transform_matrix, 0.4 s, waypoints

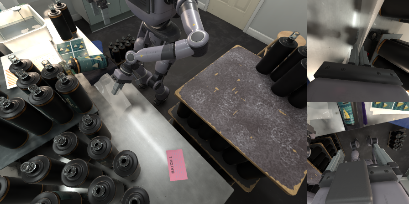R 401 47 299, 0 0 -100, 0 -100 0, 94. L 543 313 70, 65 1 -76, 76 0 65, 6. Camera 692 775 705, -35 -39 -85, -76 65 2
right matrix: 1.000 -0.001 0.001 0.401 -0.001 -1.000 0.001 0.047 0.001 -0.001 -1.000 0.299; gripper: 0.094
left matrix: -0.004 0.756 0.654 0.543 1.000 0.000 0.005 0.313 0.004 0.654 -0.756 0.070; gripper: 0.006

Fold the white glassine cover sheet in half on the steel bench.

right matrix: 1.000 -0.001 0.000 0.401 -0.001 -1.000 0.001 0.047 0.000 -0.001 -1.000 0.299
left matrix: -0.004 0.670 0.742 0.515 1.000 0.003 0.003 0.311 0.000 0.742 -0.670 0.039; gripper: 0.005
